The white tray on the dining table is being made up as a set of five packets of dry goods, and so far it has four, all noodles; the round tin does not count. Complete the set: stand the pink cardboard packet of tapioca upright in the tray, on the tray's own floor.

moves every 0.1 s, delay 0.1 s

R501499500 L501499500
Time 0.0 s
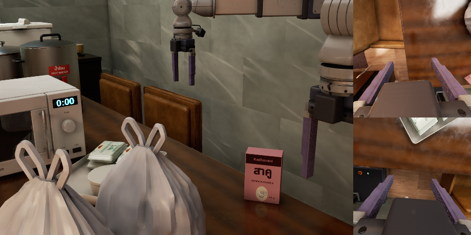C518 R504568575500600500443500582080e529505572 L556568383500600500443500582080e576505397

R503499496500501501500
R507499490499503502500
R513498479498507503500
R520498468497510505500
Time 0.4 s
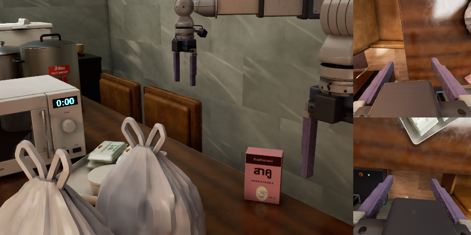C518 R506568571498600499447500585080e533505570 L556568383500600500443500582080e576505397

R525498458496513507500
R529497453496515508500
R531496449496516509500
R532495448496517510500
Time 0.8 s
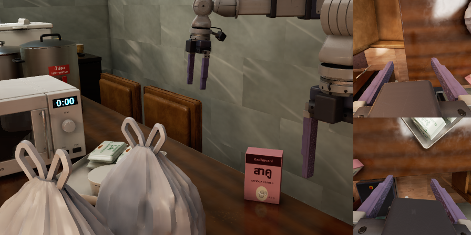C518 R517568553487599496464499593080e550505557 L556568383500600500443500582080e576505397

R532495449497517510500
R531494449497517510500
R531494449498517510500 L500499500
R531493450498517510500
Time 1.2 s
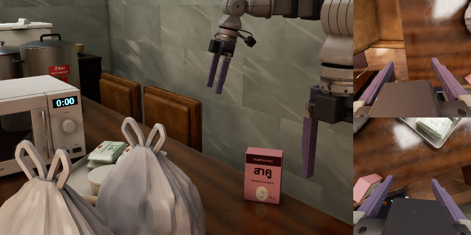C518 R529566533473596497487499599080e571505540 L556568383500600500443500582080e576505397

R531492451499516510500
R532492451499516510500
R531491451500517510500
R531491451500517510500
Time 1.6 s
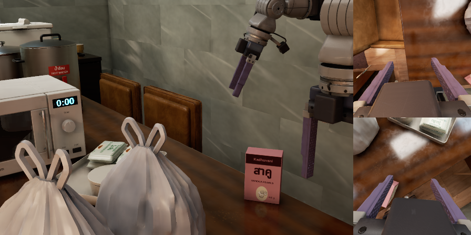C518 R541563514460592505509499600080e589505523 L556568383500600500443500582080e576505397

R529491454501516509500
R526491461501513508500
R519493472501510506500
R513495481500507504500
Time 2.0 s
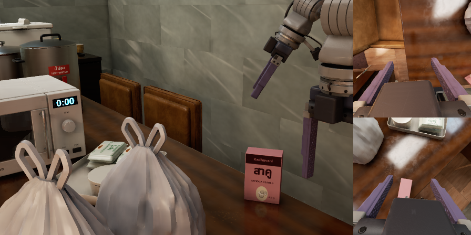C518 R551560498452586514528499596080e600505506 L556568383500600500443500582080e576505397

R507497490
hold
hold
hold
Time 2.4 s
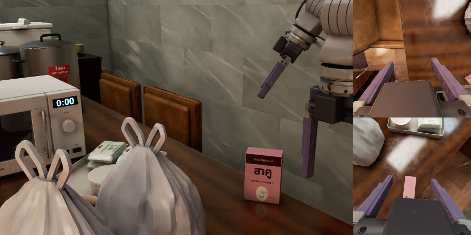C518 R553559496451586516531500595080e602505503 L556568383500600500443500582080e576505397

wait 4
R500500500
R500503500e499504499 L500503501e500504500
R501510500e500511499 L500510501e500511500
R501518500e500519499 L501518500e500519500
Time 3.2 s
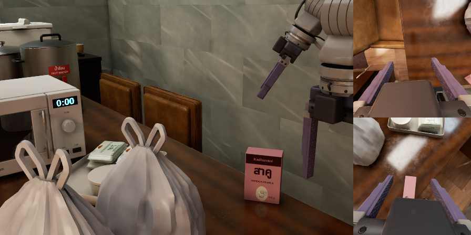C518 R553560496451586516530500595080e602507503 L556569383500600500443500582080e576507397

R501524500e499523499 L501524500e501523500
R500529501e496525500 L501529500e500525500
R500530501e496525500 L500530500e500525500
R500530501e496524500 L500530500e500524500
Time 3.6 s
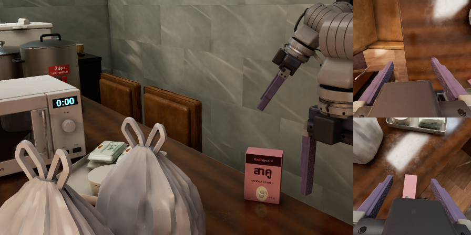C518 R553569496452586515530500595080e601517503 L556578383500600500443500582080e576517397

R500528500e499524499 L500530500e500524500
R500528500501501502500e499524499 L500530501e500524500
R501528500e499525499 L500530501e500525500
R501529500e499525500 L500531501e500525500
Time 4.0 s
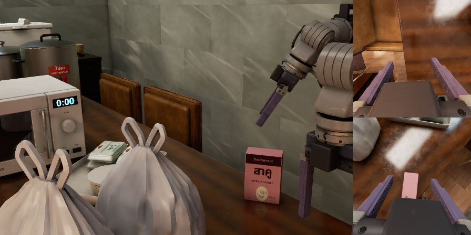C518 R553580496453587516531500595080e601527503 L556588383500600500443500582080e576527397

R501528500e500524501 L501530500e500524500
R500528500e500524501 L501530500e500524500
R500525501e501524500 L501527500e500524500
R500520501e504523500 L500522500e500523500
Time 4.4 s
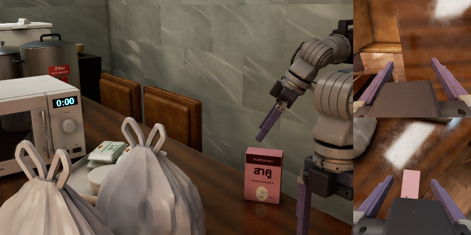C518 R553590496453587516531500595080e601537503 L556598383500600500443500582080e576537397

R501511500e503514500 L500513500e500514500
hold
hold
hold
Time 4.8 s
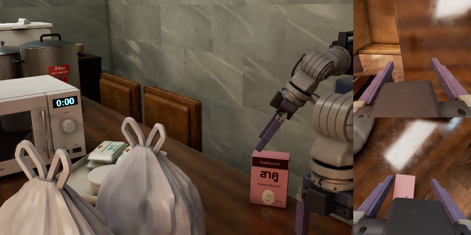C518 R553594496451586516531500595080e602540503 L556603383500600500443500582080e576540397

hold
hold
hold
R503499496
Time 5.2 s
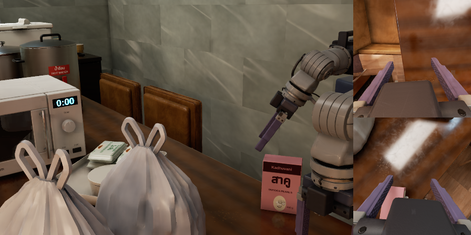C518 R553594496451586516531500595080e602540503 L556603383500600500443500582080e576540397

R506499491
R510499483
R514499478500501500500
R515499475
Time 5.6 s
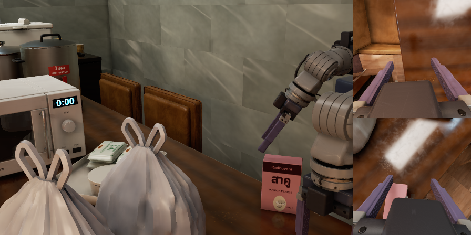C518 R556594491451586516531500595080e604540498 L556603383500600500443500582080e576540397

R514499476500501500500
R511500483500501500500
R507500489
R504500495
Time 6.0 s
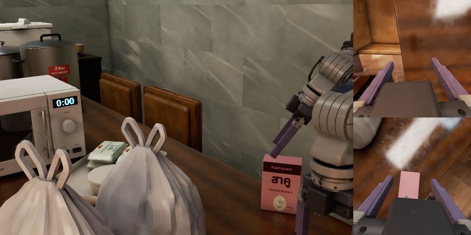C518 R561594483451586517533500594080e607540491 L556603383500600500443500582080e576540397

hold
hold
hold
R500501500 L500501501
R500507500e500508500 L500507501e500508500
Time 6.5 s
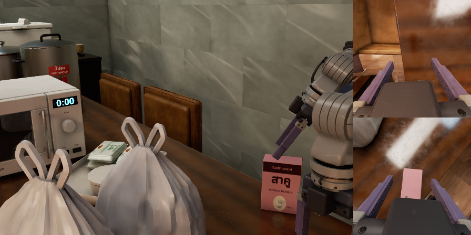C518 R561594482451586517533500594080e607540491 L556603383500600500443500582080e576540397

R500516500e500516500 L500516500e500516500
R500525501e498523501 L500525500e500523500
R500530501e497525501 L501530500e500525500
R501530501e497525501 L501530501e501525500
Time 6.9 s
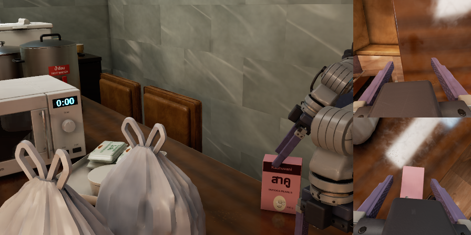C518 R561602482452586517533500594080e607548491 L556611383500600500443500582080e576548397

R501529500e498524500 L500530500e500524500
R501526500e501525500 L500527500e500525500
R500519500e503522499 L500521500e500522500
hold
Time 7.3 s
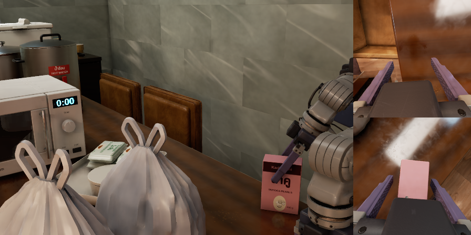C518 R561612482452586517533500594080e607558491 L556621383500600500443500582080e576558397

hold
hold
R500499500500500500460
R500499500500500500460
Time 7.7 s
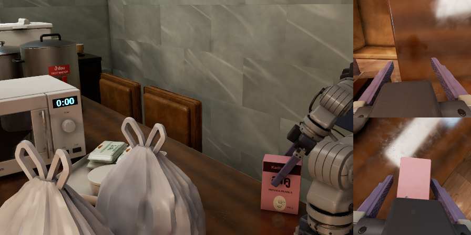C518 R561612482451586517533500595080e607559491 L556621383500600500443500582080e576559397

R500499501500500500460
hold
hold
R501499500500500500460
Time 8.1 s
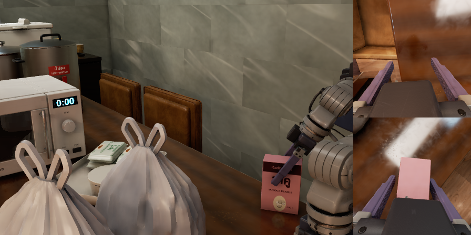C518 R561612482451586517533500595061e607559491 L556621383500600500443500582080e576559397

R501499500500500500460
R500499500500500500460
R500499500500500500490
R500499500500500500490
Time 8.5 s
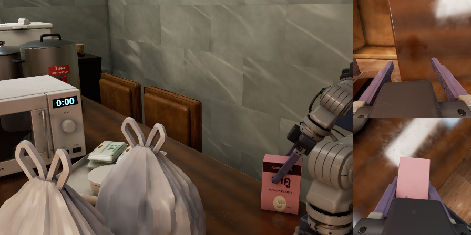C518 R561612482451586517533500594048e607559491 L556621383500600500443500582080e576559397

R500499500499500500490
hold
hold
hold
R500499500500500500500
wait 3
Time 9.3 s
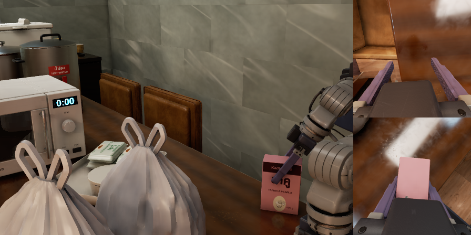C518 R561612482451586517533500594048e607559491 L556621383500600500443500582080e576559397

R501496501 L500496501
R501490501e500491500 L500489501e500491500
R501481501e500482500 L501480500e500482500
R500473500e501477499 L501472500e500477500
R501466500e504475498 L501467500e500475500
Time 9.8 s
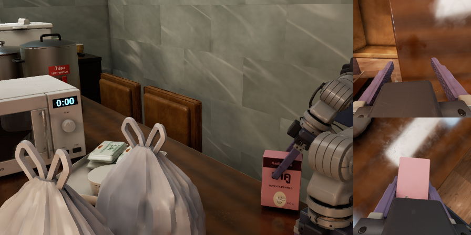C518 R561607482451586517533500594048e607553491 L556616383500600500443500582080e576553397

R501466500e504475498 L500467501e500475500
R501468500e503476499 L500467501e500476500
R501470500e500475499 L500468500e500475500
R501472500e499476500 L500469500e500476500
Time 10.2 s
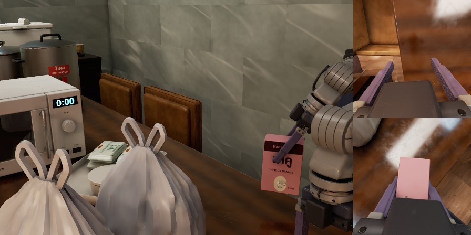C518 R561596482449584518533500594048e608543491 L556606383500600500443500582080e576543397

R501476501e497475501 L501474500e500475500
R500484501e496484501 L501482501e501484500
hold
hold
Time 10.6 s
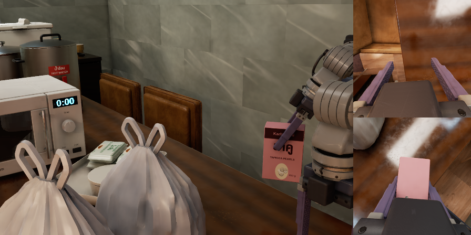C518 R561589482451586517533500594048e607536491 L556598383500600500443500582080e576536397

hold
R494499503500499500500
R486499507500497500500
R472499512500493500500
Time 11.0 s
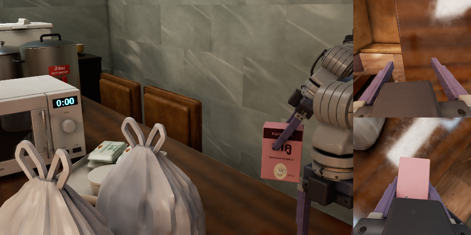C518 R559590483451586516531500595048e605536492 L556599383500600500443500582080e576536397

R462499516500490500500
R452498519500488500500
R446498521500487500500
R442498521500487500500
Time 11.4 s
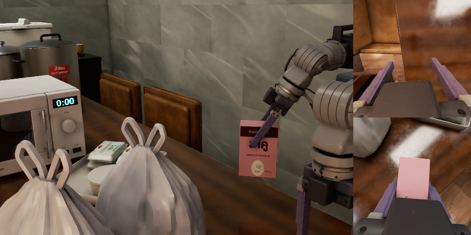C518 R541590490449586508516500599048e592536501 L556599383500600500443500582080e576536397

R442498521500487500500
R442498520500486501500
R443498519500486501500
R443498518500486500500
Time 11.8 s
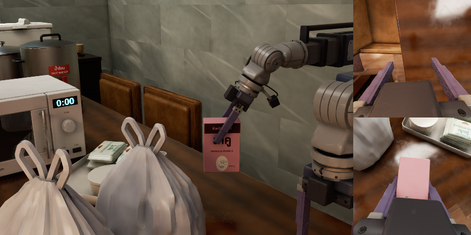C518 R518590498449586499498500600048e572536511 L556599383500600500443500582080e576536397

R442498517500487500500
R441498517500487500500
R442498516501486500500
R441498516501486501500 L501499500
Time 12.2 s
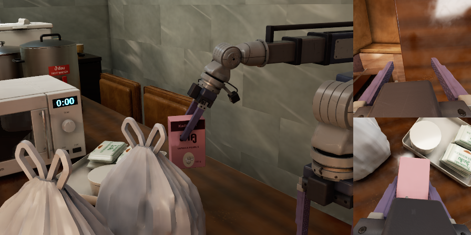C518 R494590504450586489479500598048e549536520 L556599383500600500443500582080e576536397

R442498515500486501500
R442498514500487500500
R442498513500487500500
R442498512500486500500
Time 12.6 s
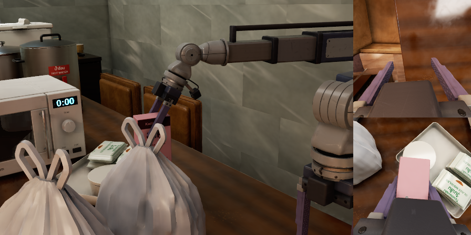C518 R471590510453586480462500592048e525536528 L556599383500600500443500582080e576536397

R442497512500486500500
R441497512500486500500
R442497511500487500500
R442497509500487501500
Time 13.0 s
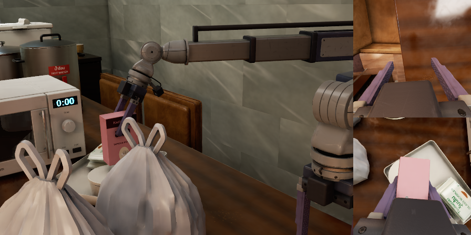C518 R447590514457586471445500583048e499536536 L556599383500600500443500582080e576536397

R442497509500487501500
R448497507500488500500
R457498507500490500500
R470497504501493500500
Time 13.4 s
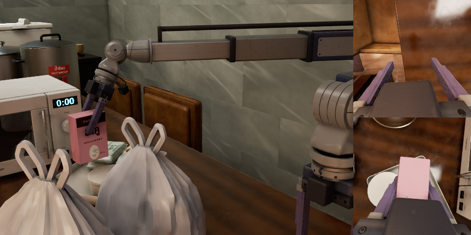C518 R426590517462586464432501573048e475536542 L555599383500600500443500582080e576536397

R482497502501495501500
R492497501
hold
hold
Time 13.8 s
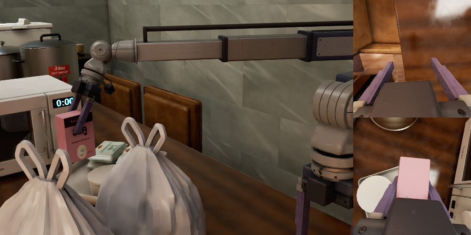C518 R421590518463586463429499570048e469536543 L555599383500600500443500582080e576536397

hold
hold
hold
R503497500
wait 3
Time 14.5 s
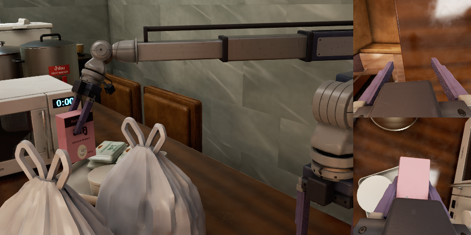C518 R421590518463586463429499570048e469536543 L555599383500600500443500582080e576536397

R502498500
R502502500e499505501 L501503500e500505500
R502509500e500513501 L501511500e500513500
R501519500e498520500 L501520500e500520500
R501526500e497524499 L501527500e500524500
R501529500e496525498 L501530500e500525500
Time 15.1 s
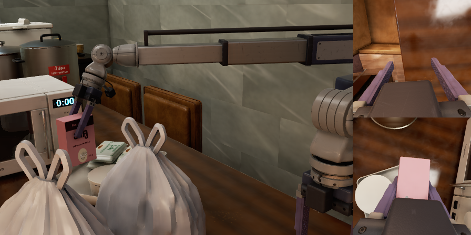C518 R421595518463586464429499570048e469543543 L555604383500600500443500582080e576543397

R502528500499500500500e497525499 L502530500e500525500
R502526501e499524500 L502529500e500524500
R502525501e500525501 L502529500e500525500
R501522501e502525502 L501526500e500525500
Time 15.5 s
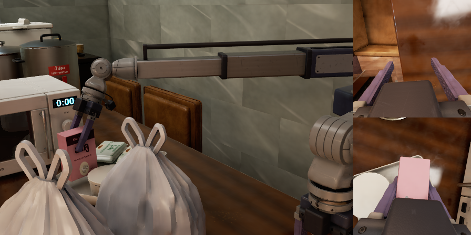C518 R421606518465586464429500570048e469553542 L556614383500600500443500582080e576553397

R501515500e503521502 L501519500e500521500
hold
hold
R501499500
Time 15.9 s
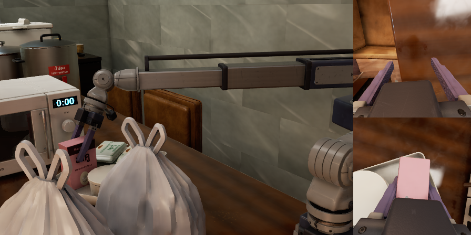C518 R421611518464585463429500570048e469558543 L556620383500600500443500582080e576558397

hold
hold
R501500500500500500528
hold
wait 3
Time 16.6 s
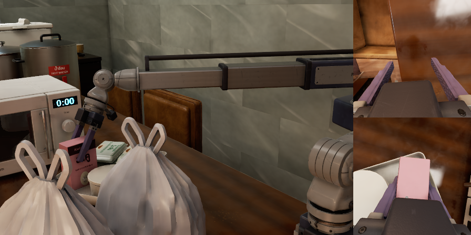C518 R421611518464586463429500570053e469558543 L556620383500600500443500582080e576558397

hold
hold
hold
hold
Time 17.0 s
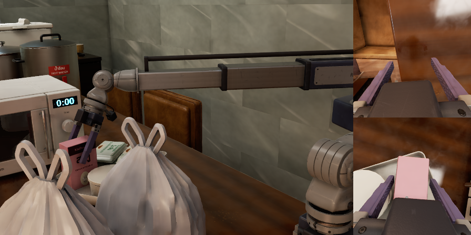C518 R421612518464586463429500570076e469558543 L556621383500600500443500582080e576558397

hold
hold
L501498500
R501494500e500496500 L501494500e500496500
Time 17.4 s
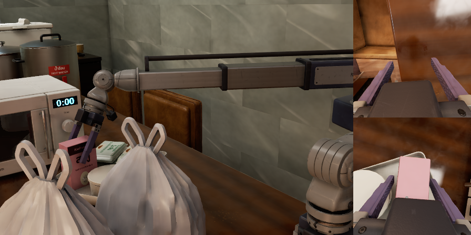C518 R421612518464586463429500570076e469558543 L556621383500600500443500582080e576558397

R501487500e500489500 L501487500e500489500
R501478500e500481500 L501478500e500481500
R501471500e502476502 L501471500e500476500
R501466500e503475503 L501466500e500475500
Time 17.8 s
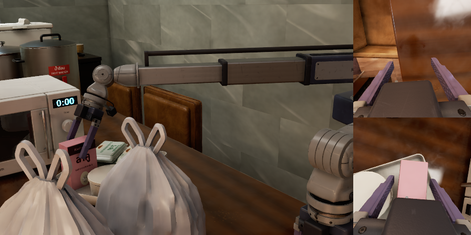C518 R421605517464585463429500570076e469551543 L556614383500600500443500582080e576551397

R501467501e503475503 L501467500e500475500
R501469501e502476501 L501467500e500476500
R501469500e500476500 L501467500e500476500
R501470500e500476500 L501468500e500476500
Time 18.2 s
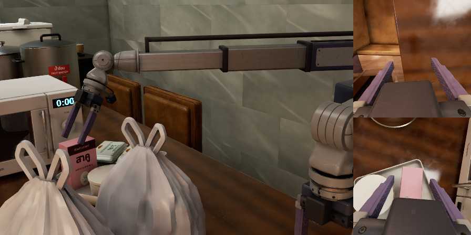C518 R421595518463585462429500570076e470541544 L556604383500600500443500582080e576541397

R501470500e500476500 L501468500e500476500
R501474500e498476498 L501472500e500476500
R501481500e497480497 L501479500e500480500
Re498490498 L501488500
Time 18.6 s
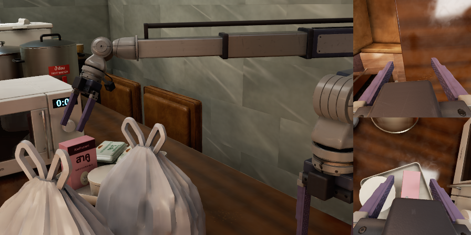C518 R421586518464585463429500570076e469532543 L556595383500600500443500582080e576532397

R501497500
hold
hold
hold
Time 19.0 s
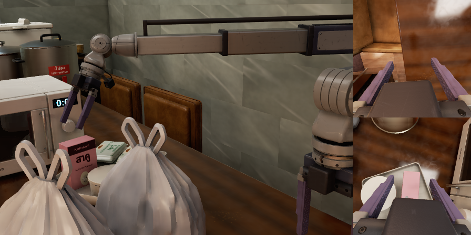C518 R421585518464586463429500570076e469531543 L556594383500600500443500582080e576531397

L501498500
hold
hold
hold
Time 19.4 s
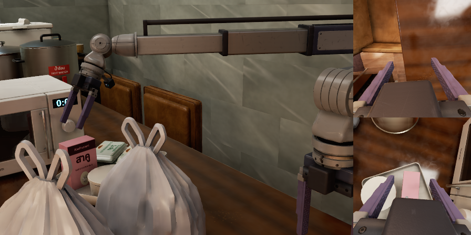C518 R421585518464586463429500570076e469531543 L556594383500600500443500582080e576531397

hold
hold
hold
hold
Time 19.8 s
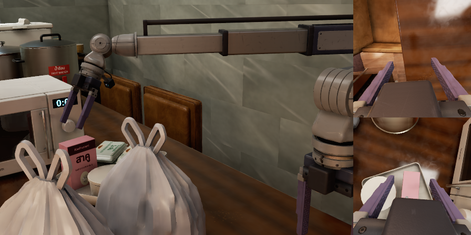C518 R421585518464586463429500570076e469531543 L556594383500600500443500582080e576531397

done
